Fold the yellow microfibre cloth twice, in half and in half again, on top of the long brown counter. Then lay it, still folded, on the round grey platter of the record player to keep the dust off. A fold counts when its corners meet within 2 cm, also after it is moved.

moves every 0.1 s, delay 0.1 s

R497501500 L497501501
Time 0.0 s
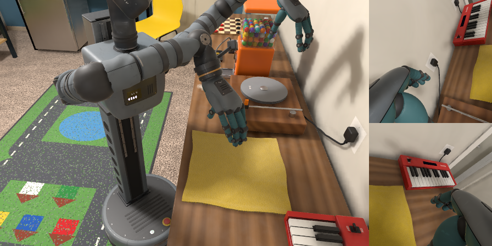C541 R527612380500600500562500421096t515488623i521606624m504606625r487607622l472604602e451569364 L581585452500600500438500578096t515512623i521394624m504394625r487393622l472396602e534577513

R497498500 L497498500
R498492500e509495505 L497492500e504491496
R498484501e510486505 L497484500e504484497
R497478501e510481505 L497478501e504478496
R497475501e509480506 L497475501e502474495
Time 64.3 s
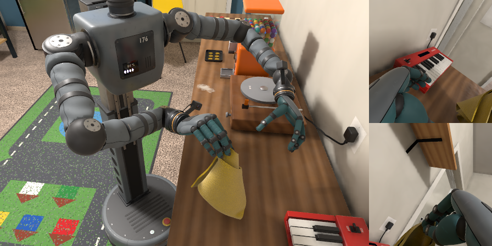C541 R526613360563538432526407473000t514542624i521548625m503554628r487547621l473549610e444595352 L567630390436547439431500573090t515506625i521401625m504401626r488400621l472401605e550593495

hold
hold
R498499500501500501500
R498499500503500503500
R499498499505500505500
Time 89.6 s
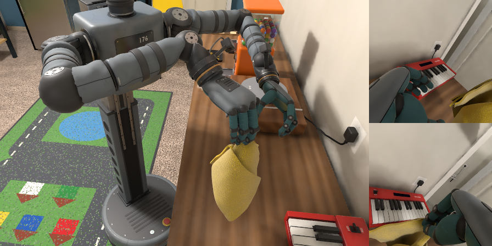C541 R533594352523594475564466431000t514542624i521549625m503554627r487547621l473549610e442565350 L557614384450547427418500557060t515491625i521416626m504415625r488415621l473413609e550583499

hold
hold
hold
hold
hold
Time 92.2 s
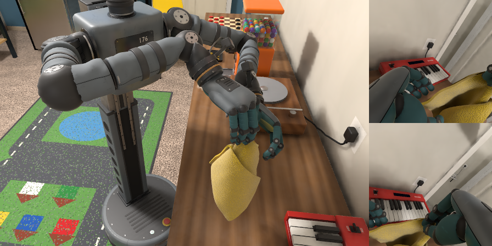C541 R533594352523594475564466431000t514542624i521549625m503554627r487547621l473549610e442564351 L544617364454545423414500551047t515484624i521422625m504422625r488422621l473420609e553598480

hold
hold
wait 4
Lt500495500i500505500m500504500r500504500l500504500
hold
Lt500495500i500505500m500504500r500504500l500504500
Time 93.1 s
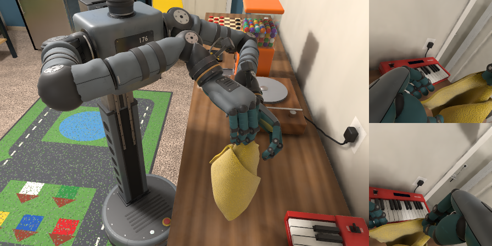C541 R533594352523594475564466431000t514542624i521549625m503554627r487547621l473549610e442564351 L544618365454545423414500551039t515480624i521427625m504426625r488425621l473424609e553598480

Lt500496500i500505500m500504500r500504500l500504500
Lt500496500i500505500m500504500r500504500l500504500
Lt500496500i500505500m500504500r500504500l500504500
Lt500496500i500505500m500504500r500504500l500505500
Lt500496500i500505500m500504500r500504500l500505500
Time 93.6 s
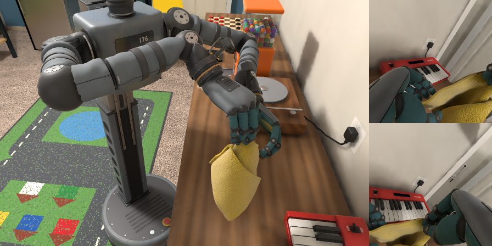C541 R533594352523594475564466431000t514542624i521549625m503554627r487547621l473549610e442564351 L544618365454545423414500551028t515475625i521433625m504431625r488431621l472429609e553598480

Lt500495500i500505500m500504500r500504500l500505500
Lt500495500i500505500m500504500r500504500l500505500
Lt500495500i500505500m500504500r500504500l500505500
Lt500496500i500505500m500504500r500504500l500506500
Lt499495500i500506500m500504500r500504500l500506500
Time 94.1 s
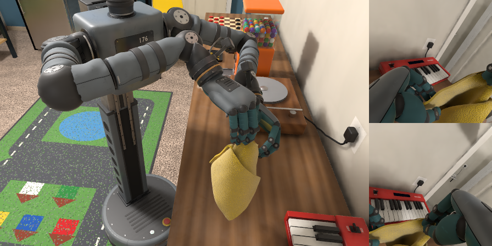C541 R533594352523594475564466431000t514542624i521549625m503554627r487547621l473549610e442564351 L544618365454545423414500551014t516468625i521441626m504437625r488437621l472437609e553598480

Lt499495500i500506500m500504500r500504500l500506500
Lt500495500i500506500m500504500r500504500l500506500
Lt500495500i500506500m500504501r500504500l500506500
Lt500495500i500506499m500504500r500504500l501506500
Lt500494499i500506498m500505500r500504500l501506500
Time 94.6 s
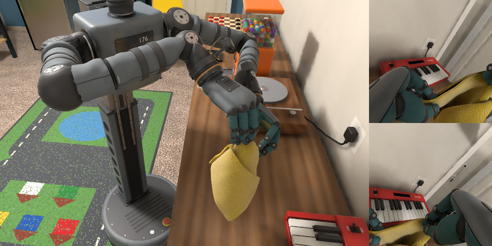C541 R533594352523594475564466431000t514542624i521549625m503554627r487547621l473549610e442564351 L544618365454545423414500551003t515463625i521448626m504443626r488443621l472447610e553598480

Lt500492499i500506498m500506499r500504500
Lt500495499i500503499r500504500
Lt500497499m500505500r500504500
Lt500497499i499503499m500505500r500504500
Lm500506500r500504500
